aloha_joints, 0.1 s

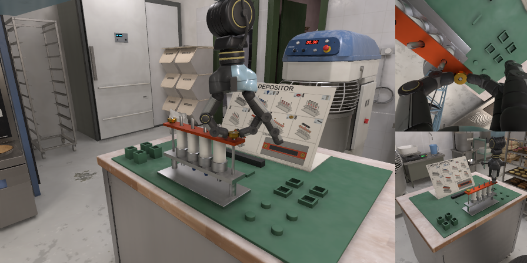R joints -6 50 -3 130 29 -1 35, 523 12 1087, 3 -5 -100, 50 -86 5, 24, tips 0 -26 157, 30 104 173, 0 21 160, -30 101 174. Torso joints 894. Camera -15 -260 1277, 78 56 -28, 58 -82 -2
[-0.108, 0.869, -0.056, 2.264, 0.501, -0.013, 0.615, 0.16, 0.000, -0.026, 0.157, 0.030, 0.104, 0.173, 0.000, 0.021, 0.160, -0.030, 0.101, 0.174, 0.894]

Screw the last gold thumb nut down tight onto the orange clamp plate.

[-0.126, 0.869, -0.071, 2.258, 0.613, 0.002, 0.725, 0.06, 0.000, -0.026, 0.157, 0.030, 0.104, 0.172, 0.000, 0.019, 0.159, -0.030, 0.105, 0.172, 0.894]
